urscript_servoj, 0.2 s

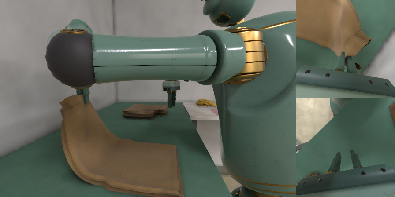R joints 114 36 -94 125 -116 104 -125, 413 -112 123, 0 0 -100, -1 100 0, 30. L joints 98 53 -64 97 132 -124 21, 566 289 187, 14 -13 -98, 90 42 7, 8. Torso joints 205. Base. Camera 74 649 259, 53 -84 -12, -85 -53 -1
servoj([1.9913, 0.6201, -1.6484, 2.1748, -2.0192, 1.8239, -2.1783]) # right
rq_move(185) # right
servoj([1.7089, 0.9278, -1.1214, 1.6900, 2.2980, -2.1658, 0.3580]) # left
rq_move(237) # left
set_torso([0.205])
set_base([0.000, 0.000, 0.0000])

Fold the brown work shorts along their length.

servoj([1.9959, 0.6368, -1.6540, 2.1742, -2.0183, 1.8240, -2.1952]) # right
servoj([1.7269, 0.9350, -1.1300, 1.7128, 2.3154, -2.1757, 0.3833]) # left
rq_move(242) # left
set_base([0.000, 0.000, -0.0003])
